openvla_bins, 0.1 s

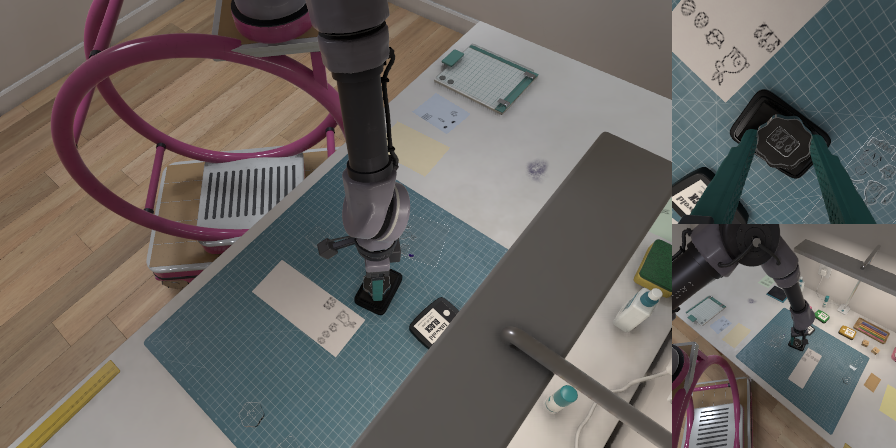R 76 108 899, 8 53 84, -5 -84 54, 50. Camera 857, -8 -53 -84

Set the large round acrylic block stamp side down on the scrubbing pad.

137 122 124 128 127 126 140
